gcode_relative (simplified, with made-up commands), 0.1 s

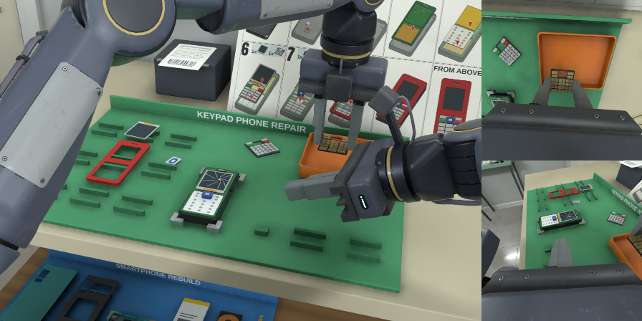R 494 107 60, -21 86 -46, 97 24 0, 0. L 631 136 68, 0 0 -100, 37 -93 0, 37. Camera -16 -212 468, 66 53 -52, 64 -77 2

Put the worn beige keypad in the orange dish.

T1 G91 G1 X0.0 Y0.0 Z0.0 A0.0 B0.0 C0.0 S0.9
T2 G91 G1 X5.6 Y-6.9 Z-2.9 A0.0 B0.0 C0.0 S32.6
